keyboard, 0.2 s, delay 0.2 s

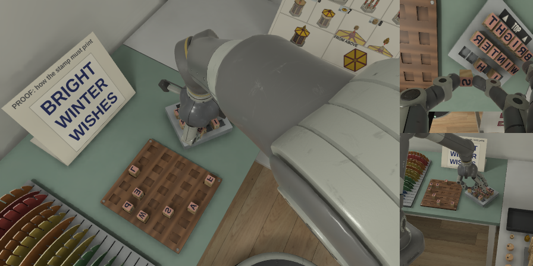R 30 661 387, 3 100 8, 48 -8 87, 17, tips 0 -22 176, 30 96 176, 0 19 178, -30 95 176. Camera 749, 4 87 49, 100 -5 0

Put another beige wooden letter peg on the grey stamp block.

> d11 f1 w16 i3 q20 x15 thumb 0 2 0 middle 0 -1 0
